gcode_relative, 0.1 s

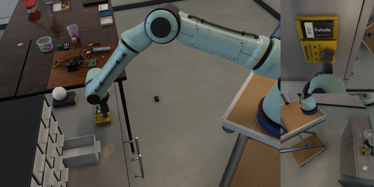R 464 -705 28, 0 0 -100, -85 52 0, 40. Camera 981 -50 858, -57 -49 -66, -58 81 -9

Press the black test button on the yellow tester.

G91 G1 X0.7 Y1.4 Z0.7
